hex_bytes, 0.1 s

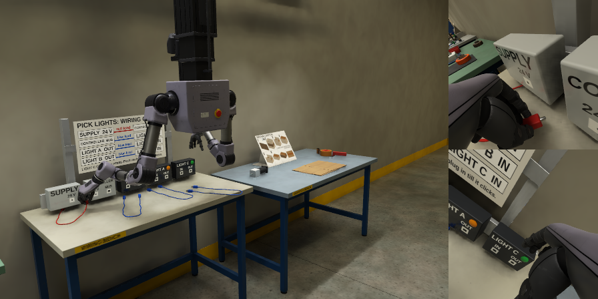R -197 433 2303, 0 100 0, -68 0 73, 96, tips 15 -12 123, 26 105 124, 5 106 125, -16 106 122, -40 102 103. L -775 627 1841, -13 97 22, 91 3 42, 8, tips 15 -36 124, 22 -60 126, 5 -58 125, -12 -42 56, -27 -39 52. Base. Camera 677, -1 19 98, 100 3 0

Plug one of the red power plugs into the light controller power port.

80080080080080080000080080080080080080080080080080080080080080080081D8967E48557EA74AFFF8008008008008008008008008008008008007FD7F27F3800800800
